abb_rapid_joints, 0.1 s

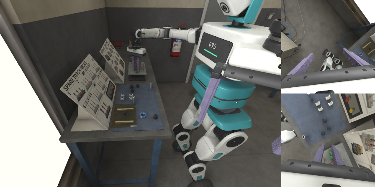R joints 75 66 -72 102 -95 96 -16, 446 -365 118, 0 0 -100, 77 -63 0, 31. L joints 155 78 -119 116 -62 115 -89, 306 378 323, 0 0 -100, 76 -65 0, 128. Torso joints 376. Base. Camera 532 523 542, -11 -80 -59, -99 13 1
T_ROB_R: MoveAbsJ [75.4,66.3,-71.5,102.0,-94.5,96.2,-16.2], vmax, fine, tool0;
T_ROB_R: g_MoveTo 30.8;
T_ROB_L: MoveAbsJ [154.7,78.0,-118.8,116.5,-62.5,115.2,-89.3], vmax, fine, tool0;
T_ROB_L: g_MoveTo 128.0;
Set_torso [375.7];
Set_base [0.0,0.0,0.0];

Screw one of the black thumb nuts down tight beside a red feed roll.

T_ROB_R: MoveAbsJ [75.8,65.0,-72.8,103.1,-94.8,95.5,-22.2], vmax, fine, tool0;
T_ROB_R: g_MoveTo 33.8;
T_ROB_L: MoveAbsJ [154.7,78.0,-118.8,116.4,-62.4,115.2,-89.4], vmax, fine, tool0;
